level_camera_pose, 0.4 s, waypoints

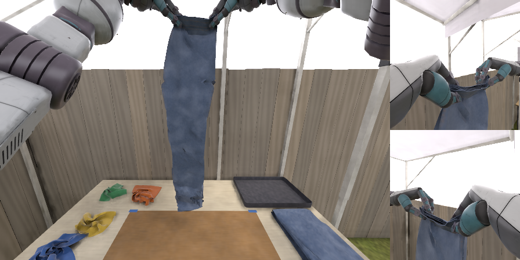R 73 -326 677, -77 61 20, -28 -60 75, 1, tips 15 45 154, 26 64 155, 6 67 156. L -70 -326 676, 77 61 20, -28 59 -75, 1, tips 21 -44 154, 31 -65 156, 6 -64 155. Base. Head 0 14. Camera 1595, 0 24 97, 100 0 0
R518418419423561520472440575001t500500500i500500500m500500500 L483419419577561520472559425001t500500500i500500500m500500500 B500500500 E500500

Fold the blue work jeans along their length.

R519419420423561520472440575000t510533488i503480492m500489494 L482419419577561520472559424000t504470489i498518492m500509495 B502450499
